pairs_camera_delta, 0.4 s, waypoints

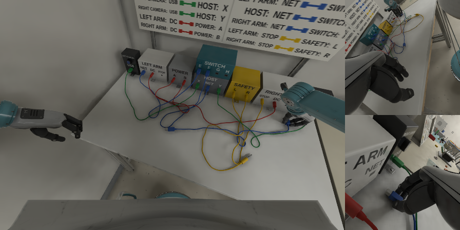R 535 33 624, 4 47 88, 97 21 -15, 12, tips 15 32 125, 24 59 126, 7 59 125. L -332 67 435, 0 57 82, -91 34 -24, 28, tips 15 -25 124, 24 -68 126, 7 -68 125. Base. Head 0 55. Camera 547, 0 -57 -82

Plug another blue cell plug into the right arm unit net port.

R: position x=+0 y=+0 z=+1 rotation rx=+0.0 ry=-0.1 rz=+0.0 grip=-12 thumb thumb_x=+3 thumb_y=+26 thumb_z=-11 index index_x=-2 index_y=-11 index_z=-5 middle middle_x=-1 middle_y=-10 middle_z=-6 | L: position x=+0 y=+0 z=+0 grip=+1 thumb thumb_x=+0 thumb_y=+0 thumb_z=+0 middle middle_x=+0 middle_y=+0 middle_z=+0 | base forward=+0 left=+0 turn_left=+0.0
